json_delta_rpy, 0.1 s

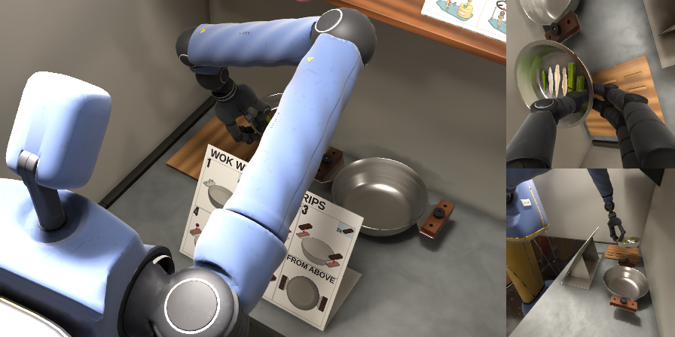R 821 38 179, 36 -24 -90, -74 52 -43, 0, tips 0 -12 175, 15 9 177, -15 8 178. Base. Camera -450 -597 1549, 61 31 -73, 44 -90 -1

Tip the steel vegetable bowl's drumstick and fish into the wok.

{"arm": {"position": {"x": -1.0, "y": -9.9, "z": 0.4}, "rotation": {"roll": 0.1, "pitch": 0.0, "yaw": -1.0}}}
